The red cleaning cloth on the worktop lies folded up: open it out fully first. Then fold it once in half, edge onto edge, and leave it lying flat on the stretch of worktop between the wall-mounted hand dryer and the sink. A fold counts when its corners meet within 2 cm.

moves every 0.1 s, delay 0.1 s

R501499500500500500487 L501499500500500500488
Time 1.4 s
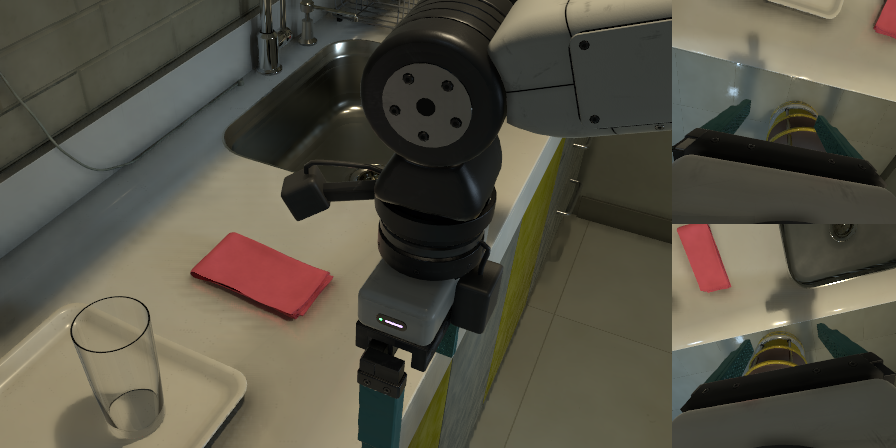C539 R545604445500600500546500589110e623529404 L514609334500600500546500589110e594520300

R500501500500498501500 L500500504500498500500
R498504501500496501475 L499502510500496500475
R494507502499492502500 L497504520500492499500
R490511504499487504487 L494506531501487499479
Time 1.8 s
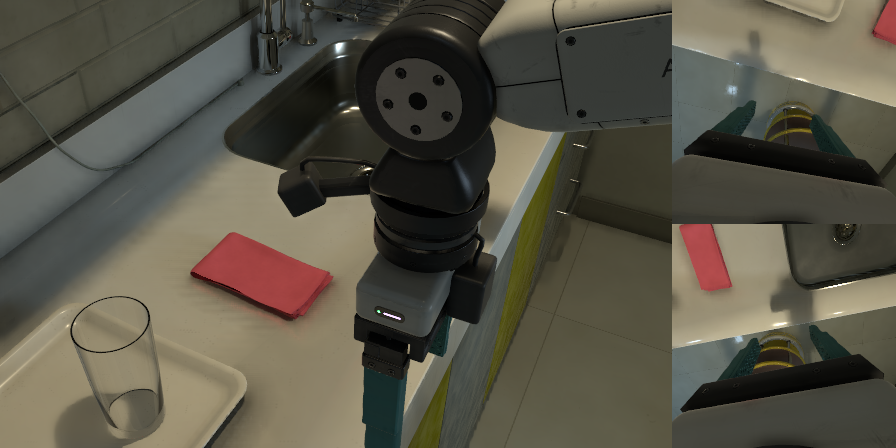C539 R544605445499600500542501591085e622529404 L514609337500600500542500591085e592521301

R487515505499484506500 L491508540501483499500
R485517506498482506487 L490509545501481498487
R484517506498480506500 L490510548501481498500
R484518506498480507487 L490510549500480498487
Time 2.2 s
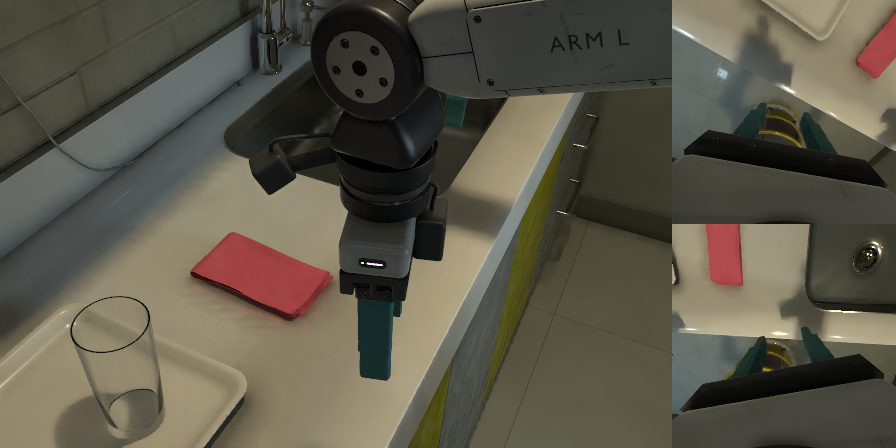C539 R536613448491599495513506599059e619533410 L508614358504600502513498599060e581526313

R485518505498481507500 L490510549501480499500
R485517505499481507488 L489510549501480499488
R484517505499480507500 L489510548501480498500
R484517505498480507488 L489510548501480499489
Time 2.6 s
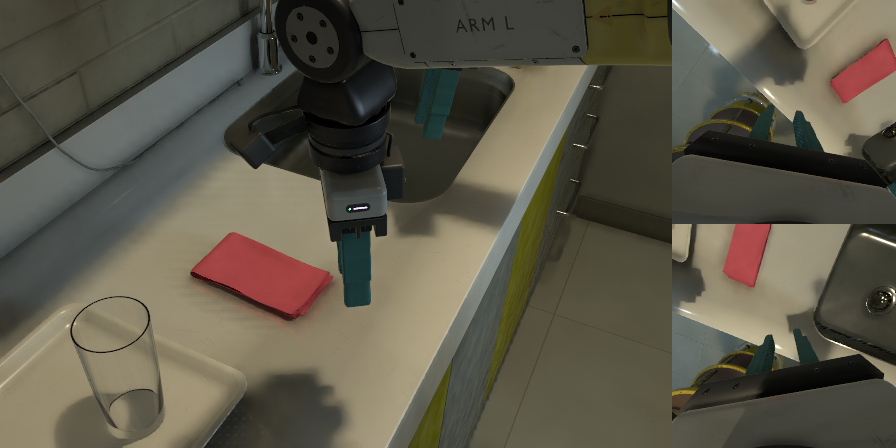C539 R528621451483598489481508598034e616538416 L503619381506600503482498598035e571535328

R485518504498480506500 L490510548501480499500
R485518505498480507500 L490510549501480499500
R485518504498481507500 L490513546501480498500
R486517502499482506500 L490516541502481498500
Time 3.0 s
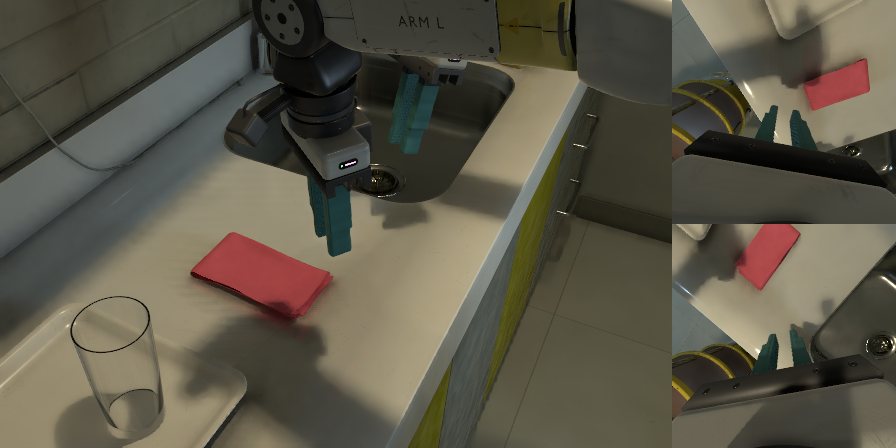C539 R521630453479596479452508587022e612547425 L498624402507600506452499588024e563549344

R486516498499482506500 L491522536502482499500
R488516495498483506500 L492527529501482499500
R489516494498484506500 L493531525501483499500
R489516493499484505500 L493534523501484499500
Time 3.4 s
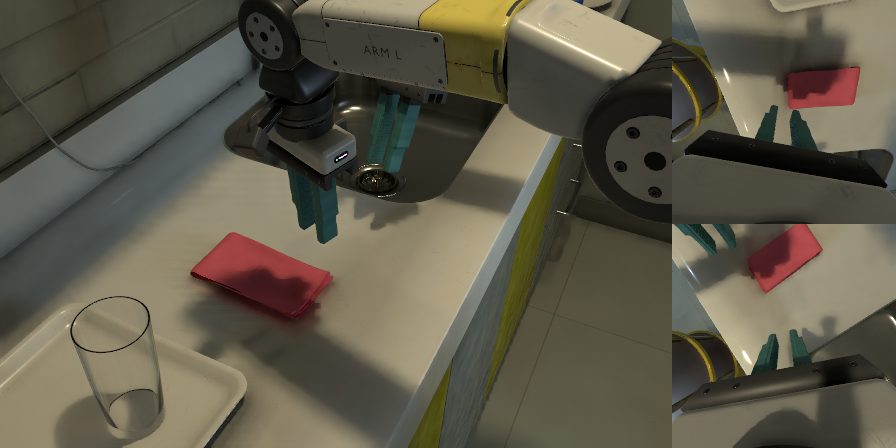C539 R515638452477593471430505571022e608555431 L494635417508599509430499571024e558563355

R489515492499485505500 L494533520501485499500
R490514493499486505500 L495530518501486499500
R494510494499489504500 L496522514501489500500
R496507496499493502500 L498515509501492500500
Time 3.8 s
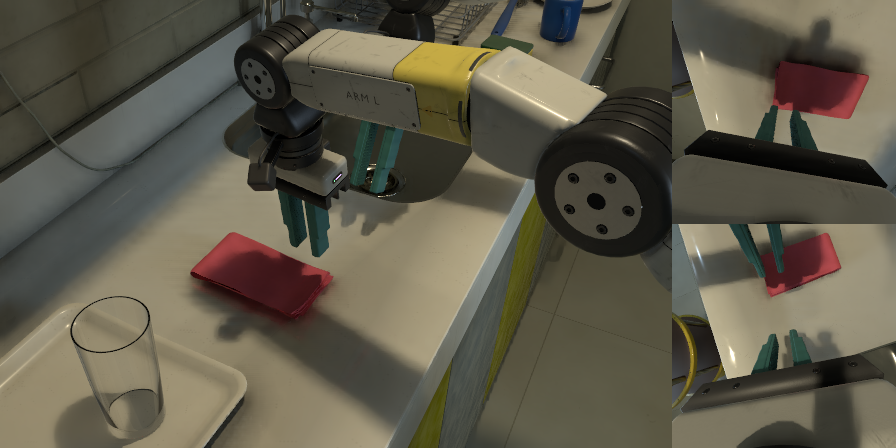C539 R511644450478591465416501555022e604563434 L492649425508599511416500555024e555576362

R498503497500496501500 L500508504
hold
hold
hold
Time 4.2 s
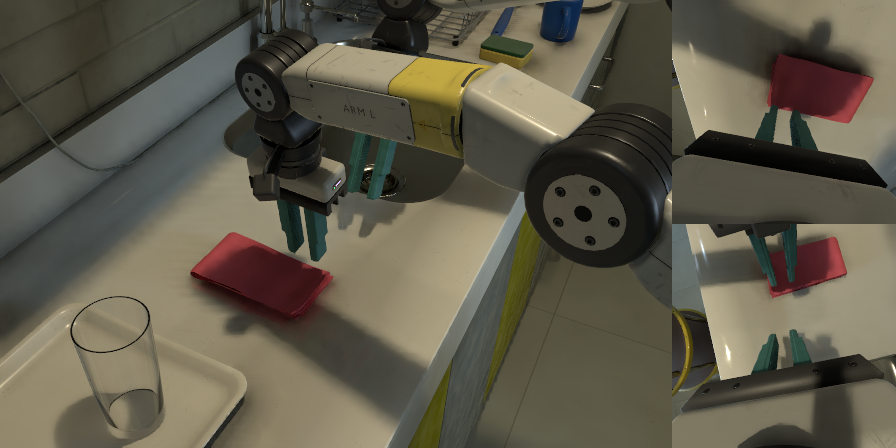C539 R510645449478591464414500551022e603565435 L491651427507599512415500552024e555578362

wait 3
R501498498 L502498496500499500500
hold
hold
R501499498
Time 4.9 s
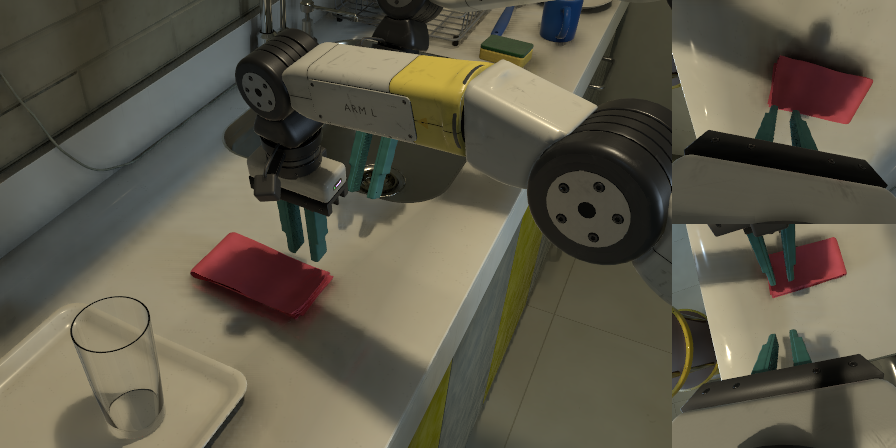C539 R510645449478591464414500552022e603565434 L491651426507599512414500551024e555577362

hold
L502500498
L502504498
L502509497500499500500
L502515496500497500500
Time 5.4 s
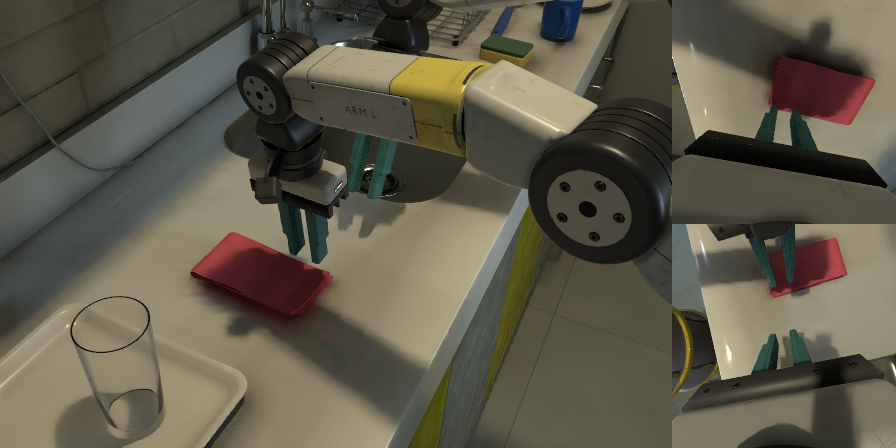C539 R510645449478591464414500552022e603564434 L492653426507599512414500551024e555577362

L502518496500497500500
L502515497
L501511498500499500500
L501507498
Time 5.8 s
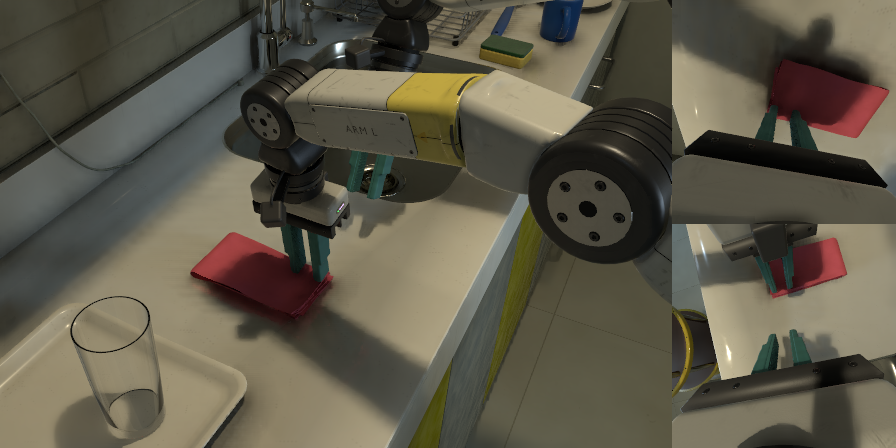C539 R510645449478591464414500552022e603564434 L492660425507599512412501548024e555578362

L501504498
L501503498501500501497
L501503498500500501490
L501503498500500500497
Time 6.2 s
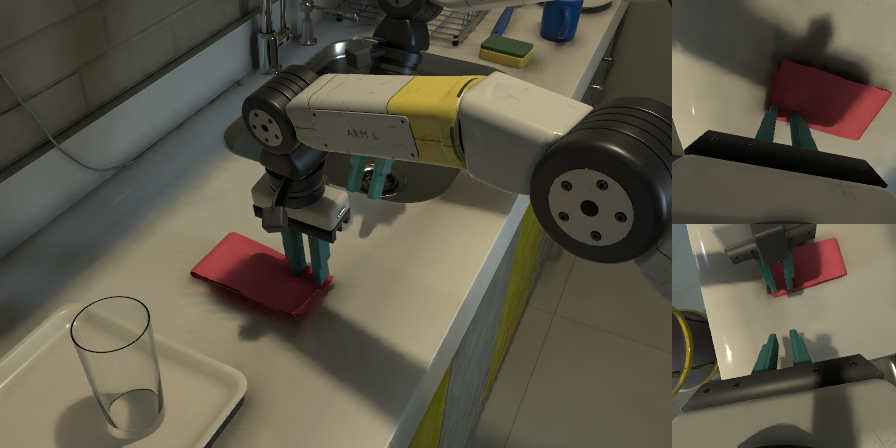C539 R510645449478591464414500552022e603565434 L492660425506599512412500548024e555577362

L501503498500500500490
L501503498500500500497
L501503499500500500509
hold
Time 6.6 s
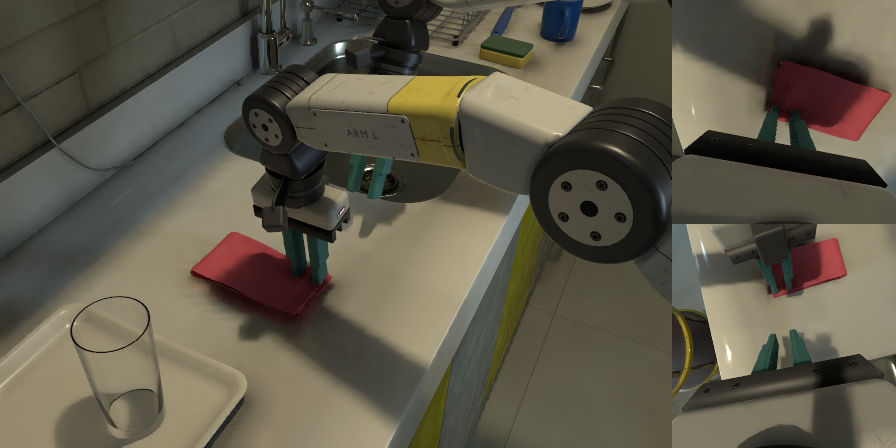C539 R510645449478591464414500552022e603565434 L492660425506599512412500548021e555577362

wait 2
L502503498500500500490
L502503498500500500490
L502503498500500500490
hold
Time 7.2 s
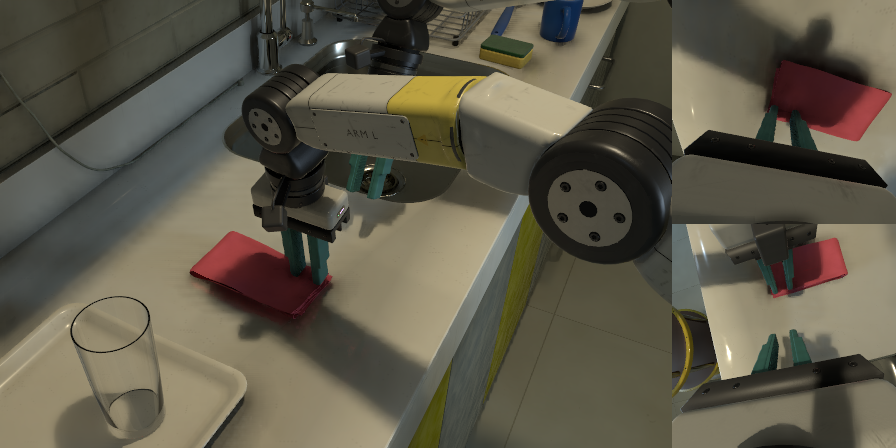C539 R510645449478591464414500552022e603565434 L492660425506599512412500548013e555577362

L501503498501500500493
L501503498501500500493
hold
hold
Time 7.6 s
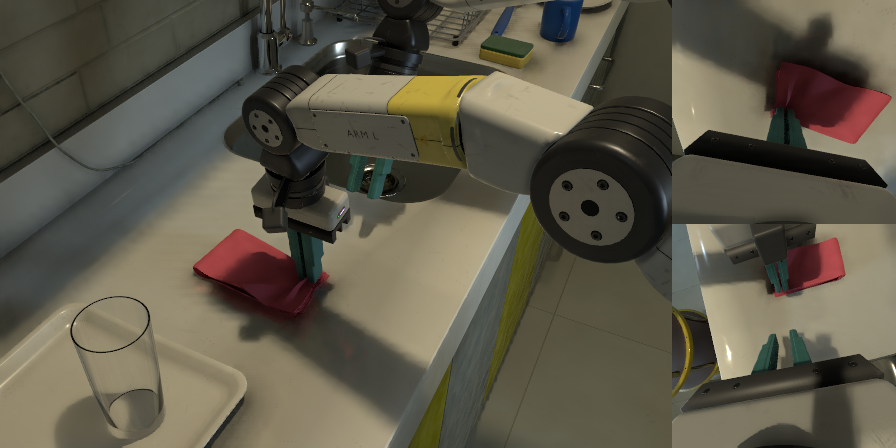C539 R510645449478591464414500552022e603565434 L492660425506599513412500548004e555577362

L501502498
R499500497 L500499498
R495501493 L498494496
R491502488500499500500 L495489494500500500495
R486503482500498501500 L491482492501500500500
R481505477500497501500 L487479490502500500500
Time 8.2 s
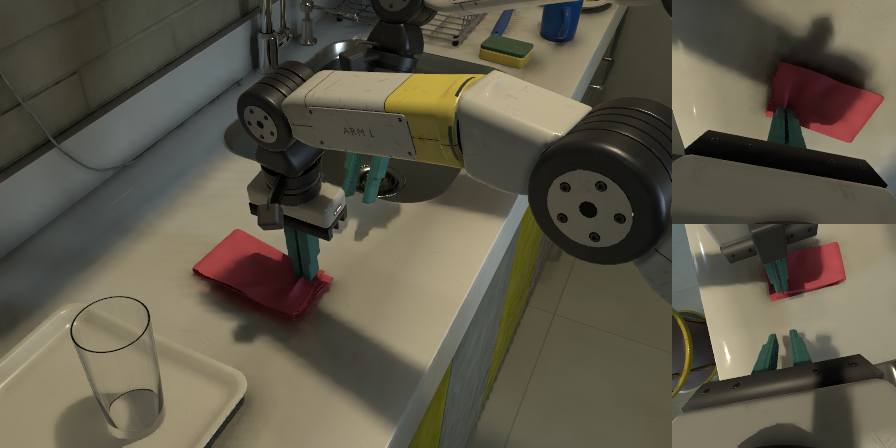C539 R508645446479591464414500551022e601566433 L490658424507599513412500548003e554577361

R478507475 L482479488504500501500
R478508475500499500500 L480482486506500502500
R481507478500499500500 L481485486507500502500
R485505482 L483489487506500502500
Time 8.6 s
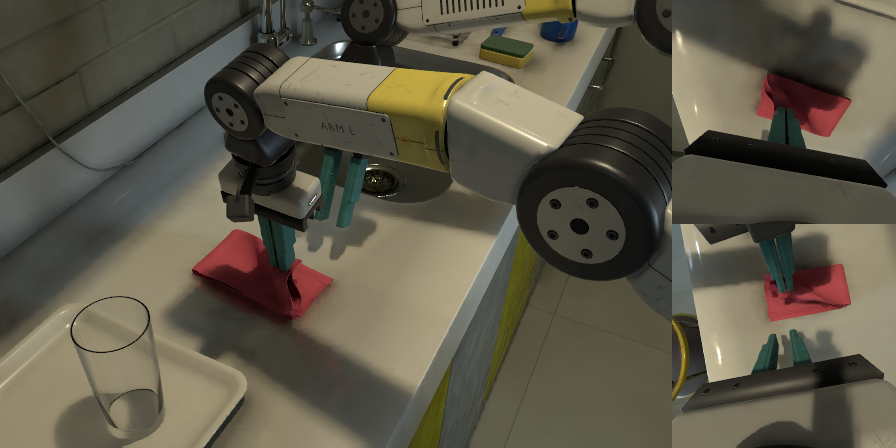C539 R497649435480590463412500548022e591572428 L481649419505598520412495548002e550575354

R489504488 L487492491505500502500
R494503492 L493495494
L497497496501500501500
R500499498
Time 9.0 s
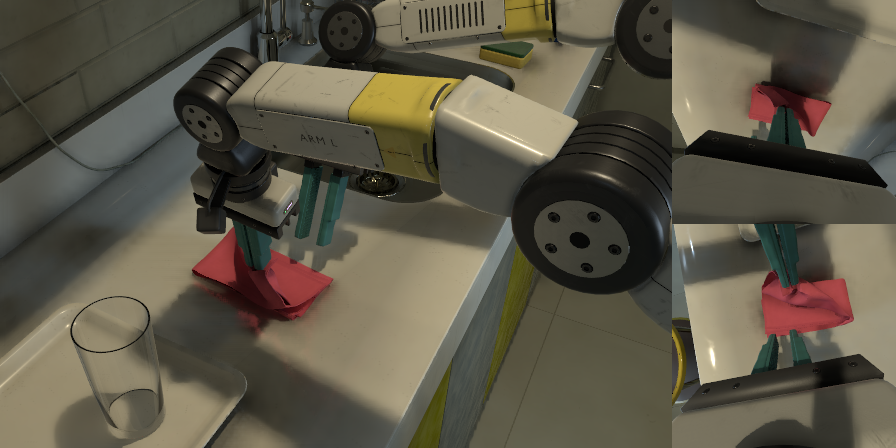C539 R492651431480591463412500548022e589574426 L476646416503597525412490547002e549574351

hold
hold
hold
hold
R502499500 L503500500
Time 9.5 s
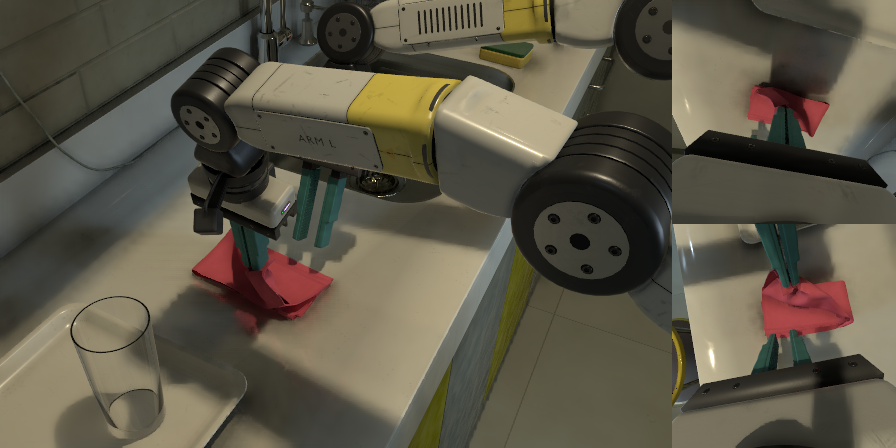C539 R492651431480590463412500548022e588574426 L475646416503597525412490547002e549574351

hold
R502499500 L502499500
hold
hold
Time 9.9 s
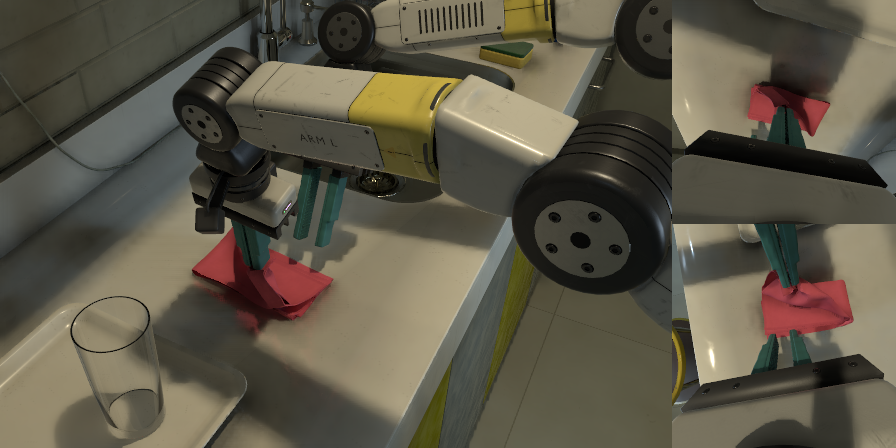C539 R492651431480590463412500548022e589574426 L476646416503597525413490547002e549574351

hold
R500502494
R499505489
R496509483
R495511480
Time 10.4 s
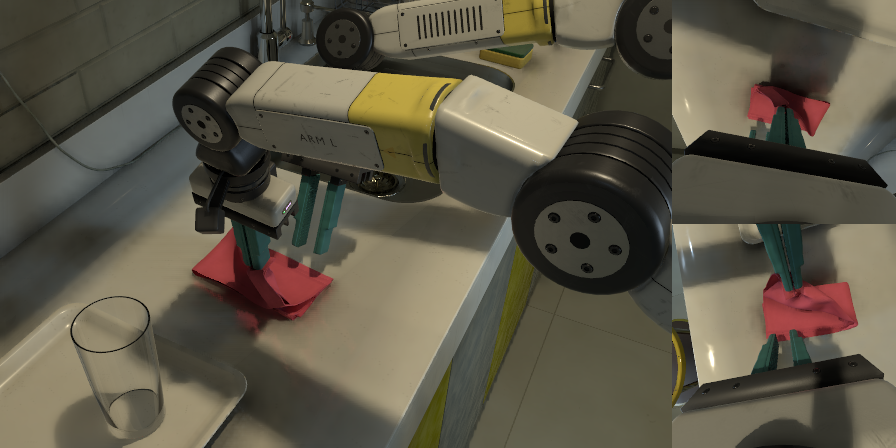C539 R491653427480590463412500548022e588574425 L476646416503597525413490547002e549574351

R495512480
R496512483501500500500
R498510490
R501508496
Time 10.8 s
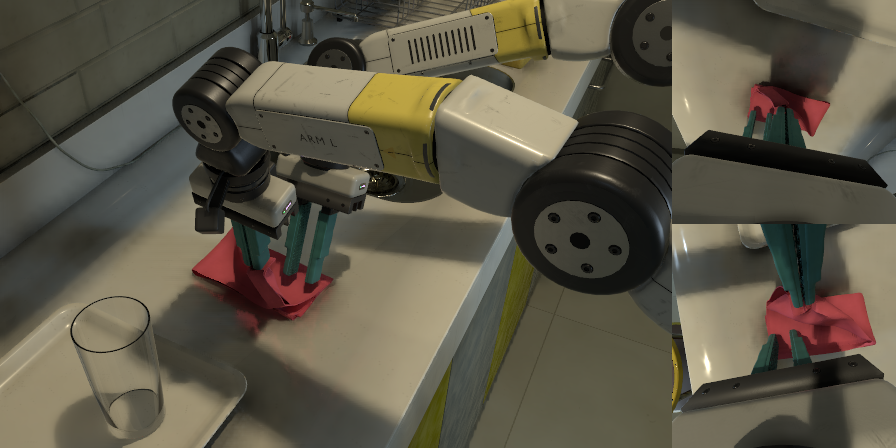C539 R489659420480591463412500548022e586575422 L476646416503597525413490547002e549574351

R501505499
R501503499
hold
hold
R501502499500500500490
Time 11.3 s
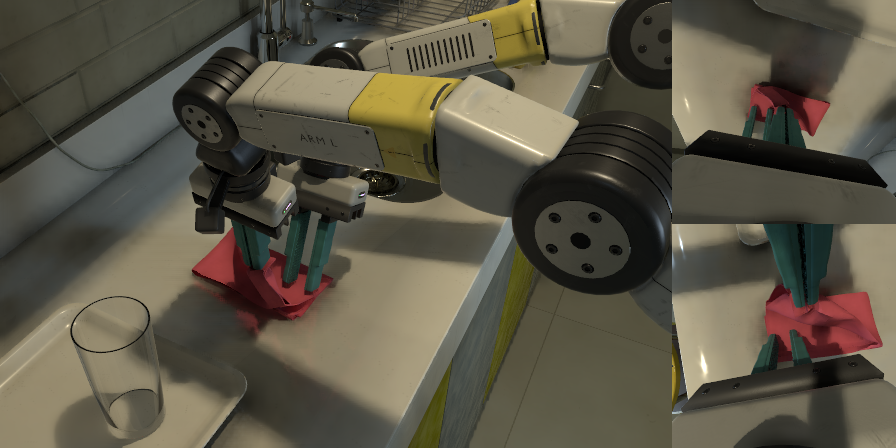C539 R489660420480591463412500548022e586575423 L476646416503597525413490547002e549574351

R501502499499500500490
R501503498499500500490
R501503498500500500500
hold
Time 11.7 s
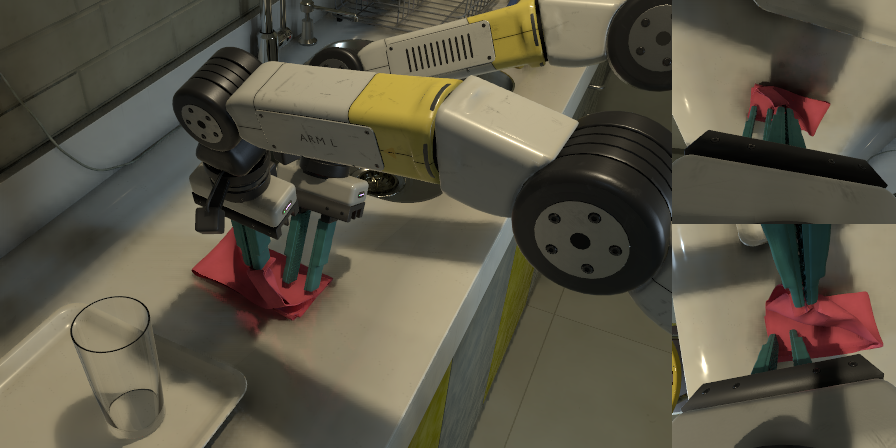C539 R489660420480590462412500548012e585576423 L476646416503597525413490547002e549574351

R501503499501500500494
R501503499500500500494
R501503499500500500494
hold
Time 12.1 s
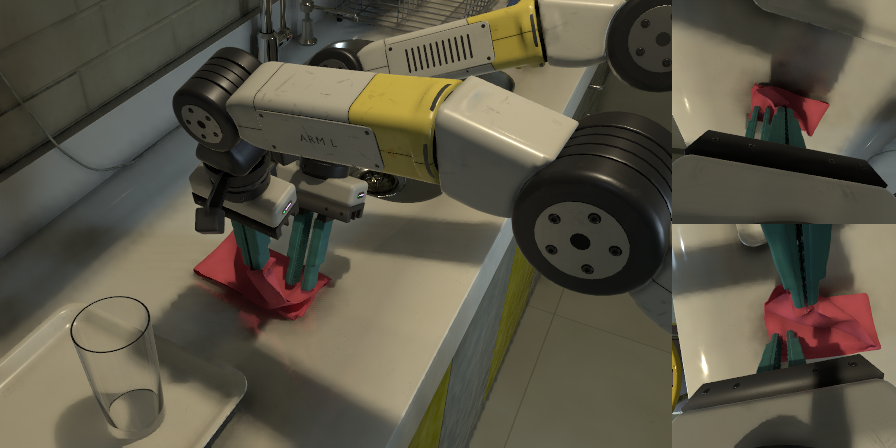C539 R489660420480590462412501548012e585576423 L476646416503597525413490547002e549574351

hold
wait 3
R502501499
R502499499501500501500
R501496499
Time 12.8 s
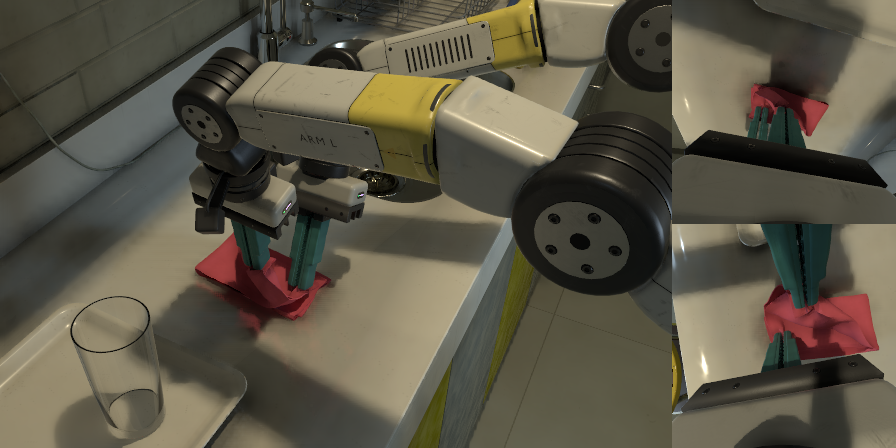C539 R489660420480591463412500548004e586575423 L476646416503597525413490547002e549574351

R501493500
R501494499500500500495
R502497499
hold
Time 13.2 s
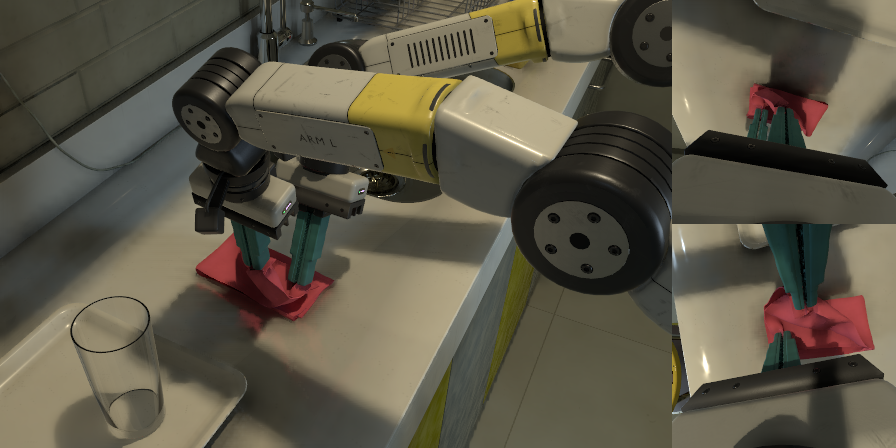C539 R489658420480591463412500548003e586574422 L476646416503597525413490547002e549574351

hold
hold
hold
hold
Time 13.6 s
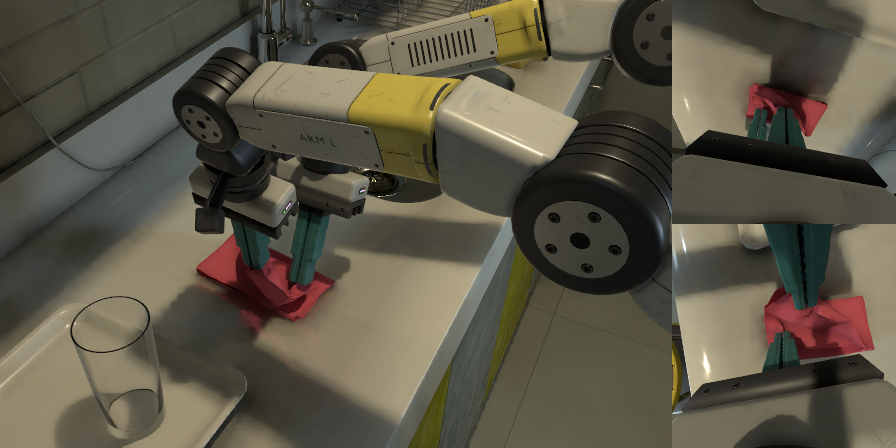C539 R489658420480591463412500548002e586574422 L476646416503597525413490547002e549574351

L502499499500500500515
L502499499500500500509
hold
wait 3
L501499499501500500511
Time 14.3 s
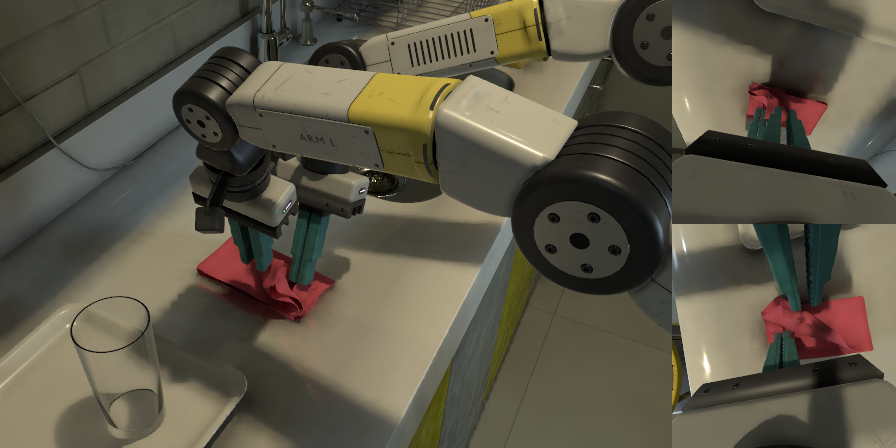C539 R489658420480591463412500548002e586574422 L476646416503597525413490547011e549574351

hold
L502499498500500500500
hold
hold
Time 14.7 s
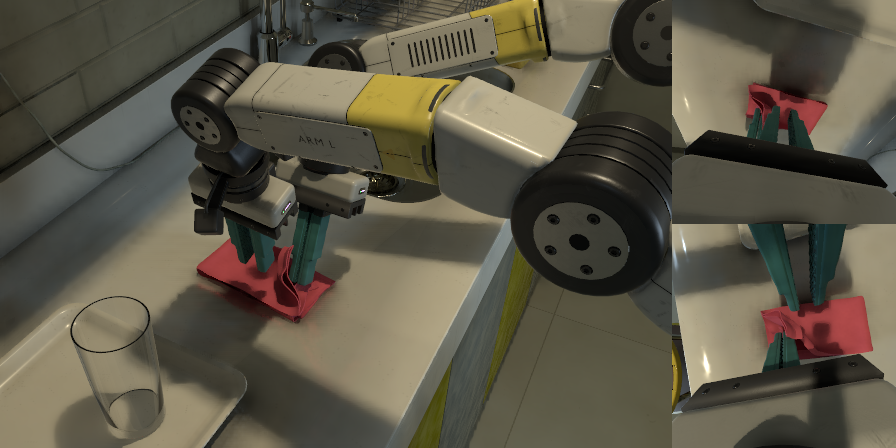C539 R489658420480591463412500548002e586574422 L476646416503597526412490547022e549574351

hold
R500497501 L501498498
R499494503 L502495496500500499500
R496488507 L502489493501500498504
R493481512500500501500 L503484490501501497500
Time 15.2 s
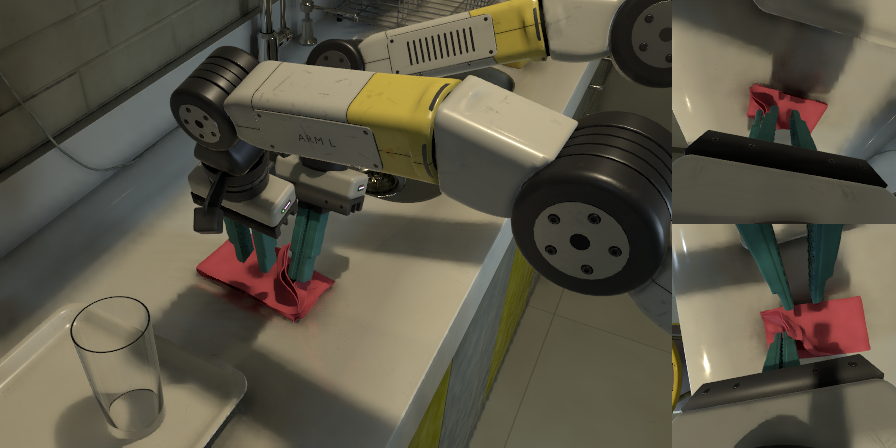C539 R488657421480591463412500548002e585576422 L476644415504597526412491547022e548574350

R491476516499500503500 L506483489502502496500
R488472519498501507500 L510486492503503495500
R486469521498501511500 L514492496504505493497
R486469522497502513500 L518499500505507492500
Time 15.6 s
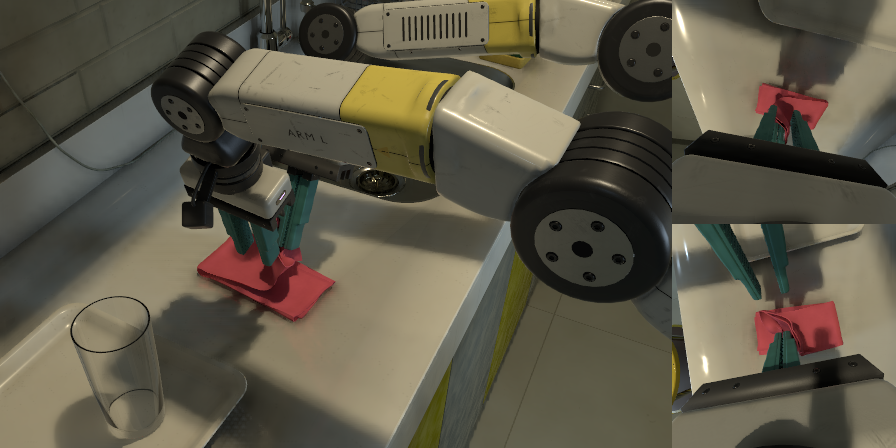C539 R484647428475589462413496548002e584579423 L478638412510595528413494549026e547572347

R486471521497502514500 L519507503505507493500
R487474518497502515500 L519512508504506495500
R489478516498503513500 L516516511503504496500
R493483512499503509500 L512519513502502497500
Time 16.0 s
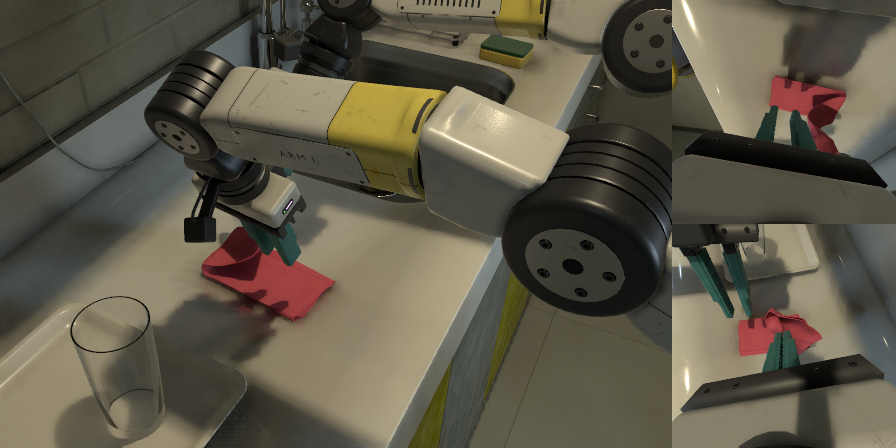C539 R477635437456580459416480551002e588579428 L485641414522592533418499558023e546574345

R495489508499502506500 L508518512501501499500
R498493505500501504500 L505514509
R500496502500501503500 L503507505
L502502501
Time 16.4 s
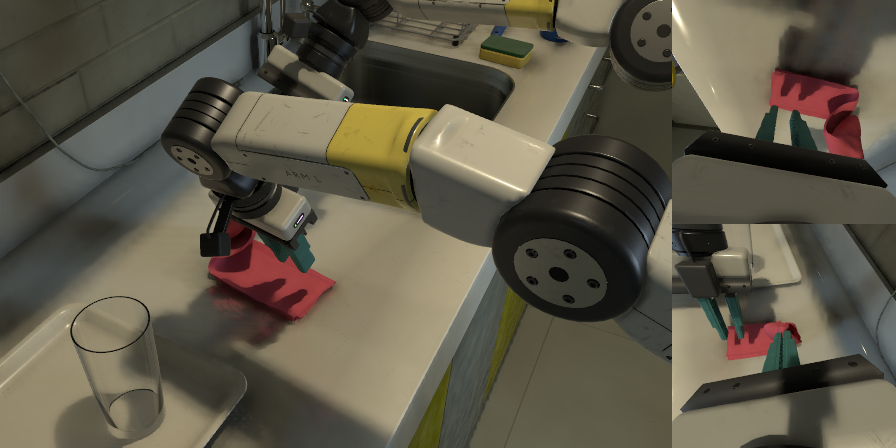C539 R474630442447575460420473554002e590579431 L488649419525591534420500560023e545578348

L502500499
hold
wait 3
R501500498 L501499498
hold
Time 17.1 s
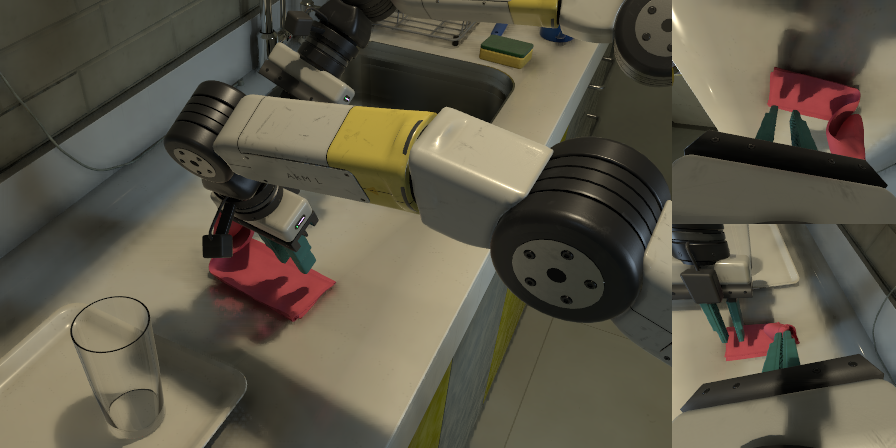C539 R474629442446574460421472554002e591578431 L488649420525591534420500560023e545579348

R502499498
hold
hold
hold
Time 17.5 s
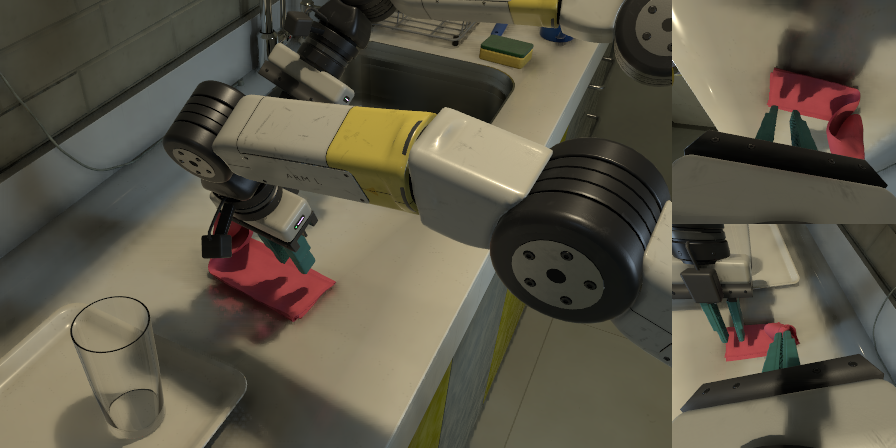C539 R474629442446574460421472554002e591578431 L488649420525591534420500560023e545579348

L504504503
L508510507
L511516512
L512518514500501500500
L510517511
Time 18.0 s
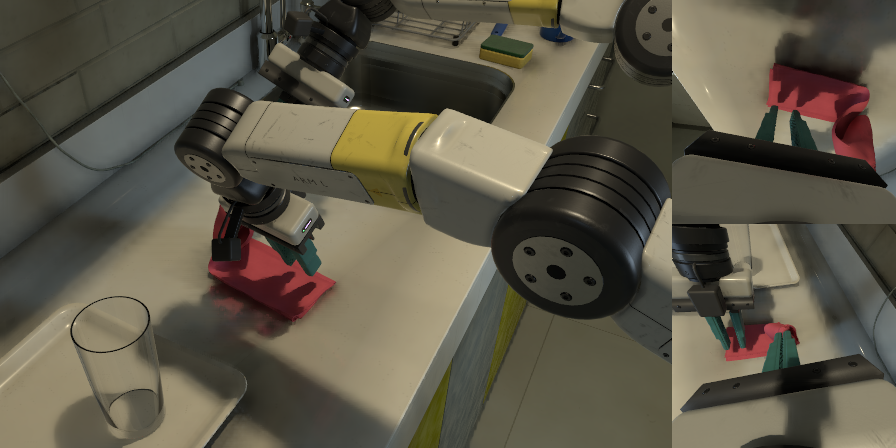C539 R474629442446574460421472554002e591578431 L491655424525591534420500560023e546581351

L506513506
L503509502
L502505500
hold
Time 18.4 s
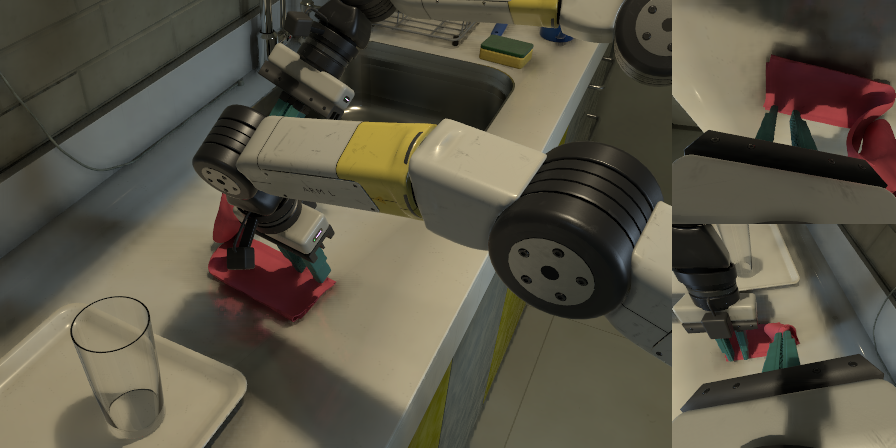C539 R474629442446574460421472554002e591578431 L493660427526591534420500560023e546582353

hold
hold
L501502499500500500490
L501501499500499500490
L501501498500499501490
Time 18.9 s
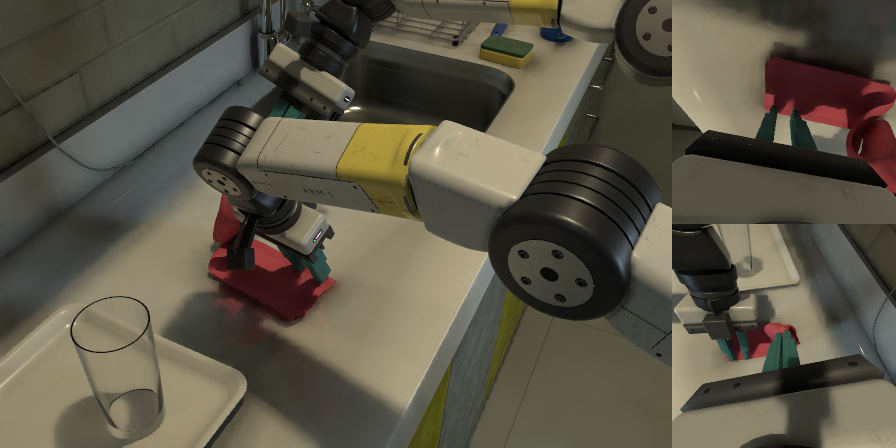C539 R474629442446574460421472554002e591578431 L493660427526591534420500560023e546582353

hold
L501502498500500500500
L502502498500500500493
L502502498500500500493
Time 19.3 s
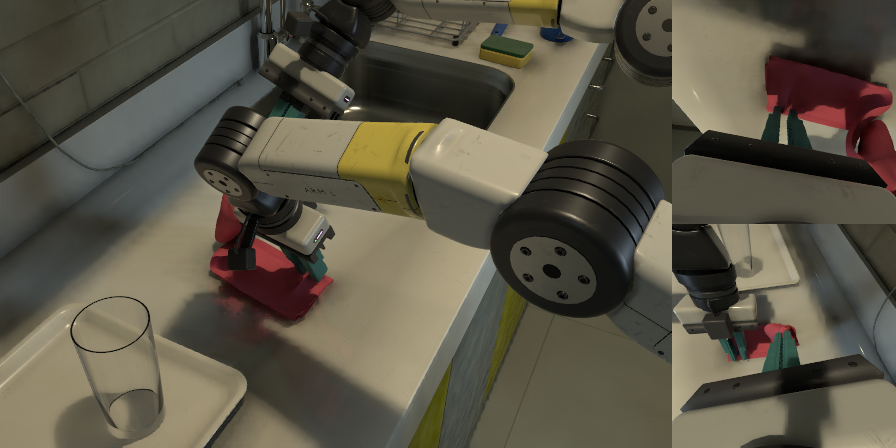C539 R474629442446574460421472554002e591578431 L493660427525591534420500560004e546581353

hold
L501501499500500500495
hold
hold
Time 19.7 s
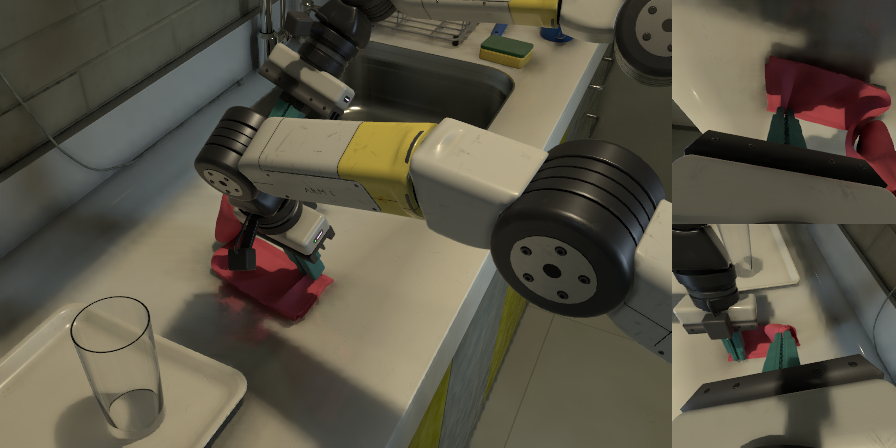C539 R474629442446574460421472554002e591578431 L493660427525591534420500560004e546581353

hold
hold
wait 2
R502497500500502499500 L501497497500502501500
R503495501498504498500 L499491496500505503500
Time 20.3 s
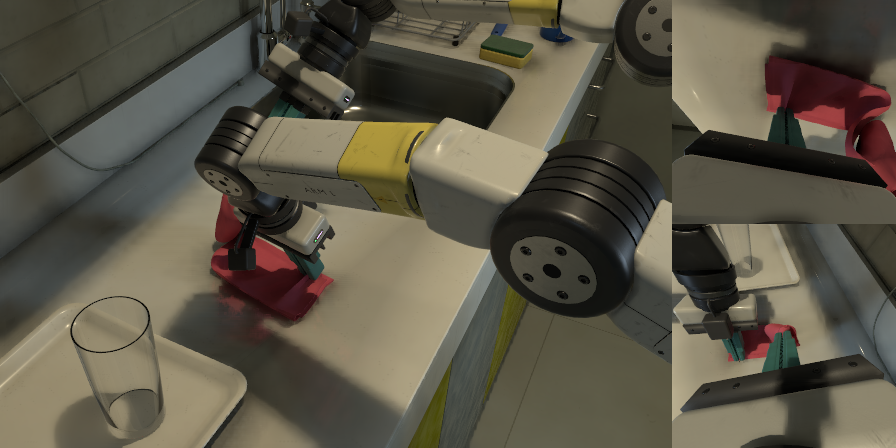C539 R474629442446574460421473555002e591578431 L493660427525591534421499561002e546581353

R504491503497508496500 L497482495500509506500
R505487505496511495500 L496474495500513509500
R506484506495513494500 L495467494500515510500
R506484507494515493500 L494464493500516511500
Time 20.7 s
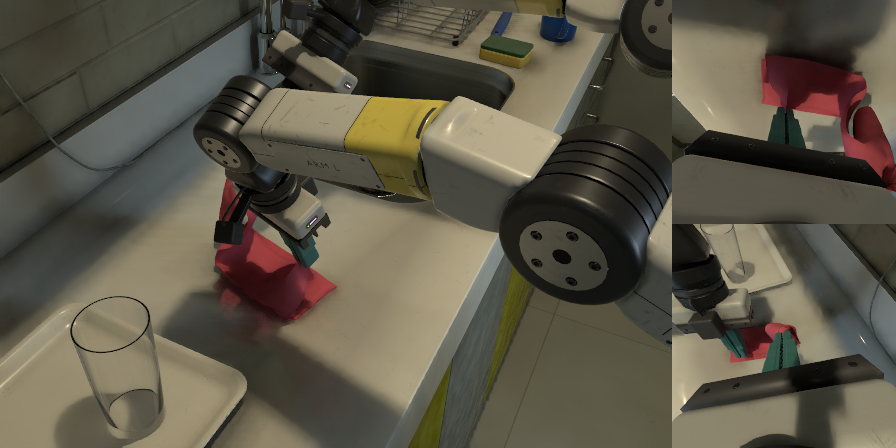C539 R475624445446576464429482568002e592574430 L490649425519593530433490574002e548577352

R506482508493515493500 L492465491500517512500
R507481510493515494500 L489465490499518513500
R507480511493516495500 L487465489499518514500
R507479512492516496500 L484466488499518515500
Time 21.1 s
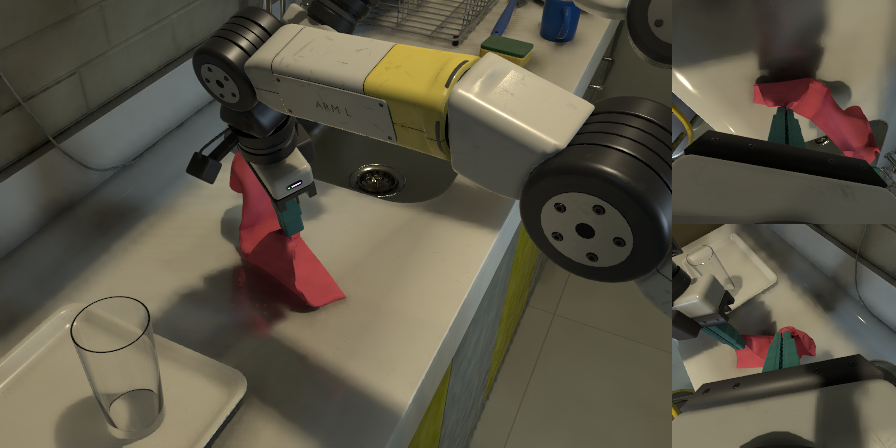C539 R477616450445578469447497585002e593571429 L485634422508596526459480589002e551570352

R507477513492516498500 L482466485498518515500
R507477515493516499500 L480466485498517516500
R507477516493516499500 L480466485498517517500
R507477515492516499500 L479466486497518517500
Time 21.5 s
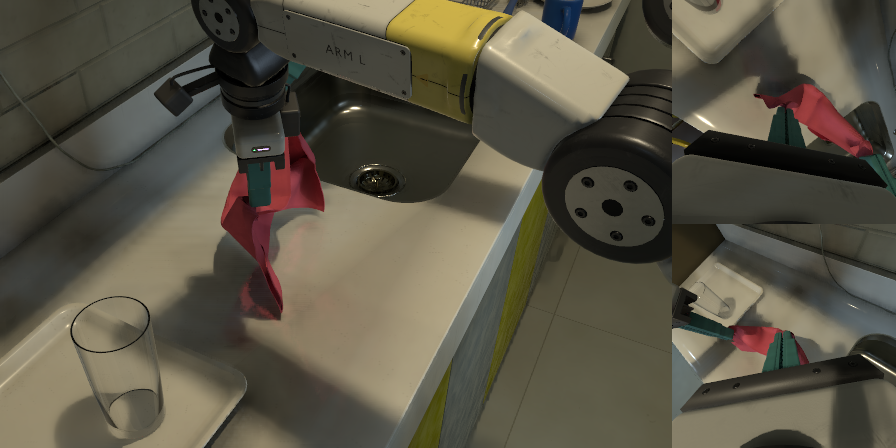C539 R479608456441576473466507594002e595568429 L477621416493597523486476596002e553566350

R505477515491516500500 L477466489497518518500
R503477515491515502500 L475467492497517519500
R501479514491515504500 L474467496496517520500
R499481515490515505500 L472468500496517522500
